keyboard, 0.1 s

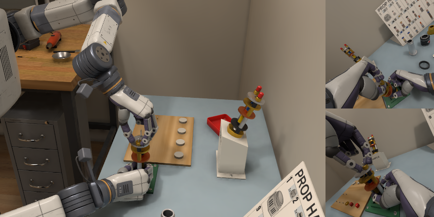R -57 611 744, 15 36 92, 99 -12 -12, 7, tips 22 31 124, 17 63 125, 6 43 72, -10 40 64, -21 39 58. L -60 508 732, 2 100 -2, -98 3 20, 16, tips 15 -31 124, 23 -62 126, 6 -62 125, -10 -40 65, -22 -39 59. Base. Camera 1475, 0 50 87, 100 -1 0

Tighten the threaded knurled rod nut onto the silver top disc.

L> s1 q10 x1
